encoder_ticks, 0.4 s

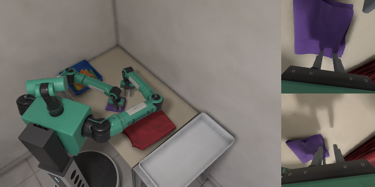R joints 79 35 -90 88 -87 96 43, 580 -192 73, -29 -6 -96, 19 -98 0, 32. L joints 74 -2 -96 90 -106 85 -75, 450 -157 27, 0 -1 -100, 18 -98 0, 30. Torso joints 642. Base. Camera -449 -680 1543, 58 21 -79, 34 -94 0
2948,2447,1026,3054,1055,3143,2538,32,2895,2023,959,3077,845,3014,1191,30,642,0,0,2048

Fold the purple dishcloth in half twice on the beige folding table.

2948,2447,1026,3054,1055,3143,2538,32,2894,2017,959,3070,845,3014,1190,13,642,0,0,2048
